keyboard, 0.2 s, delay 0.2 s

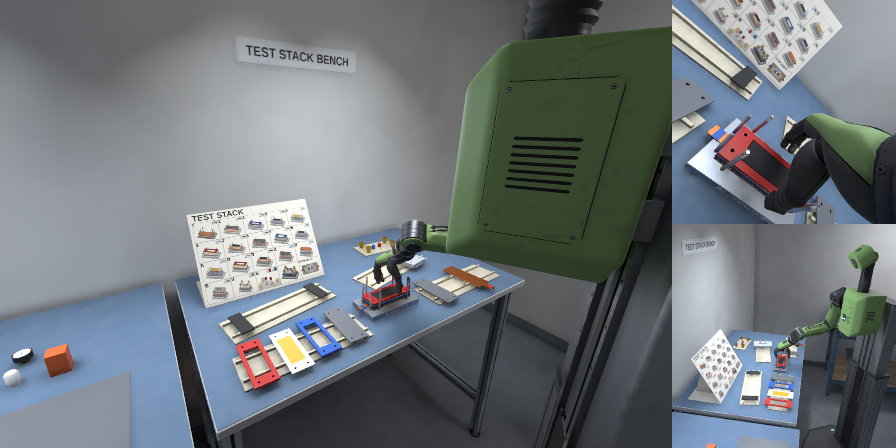R 169 486 839, 16 98 7, -54 3 84, 69, tips 15 5 124, 24 89 125, 7 88 125, -10 40 66. Base. Camera 559, 0 32 95, 100 -1 0

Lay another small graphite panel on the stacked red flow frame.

> d11 r14 s8 k1 j3
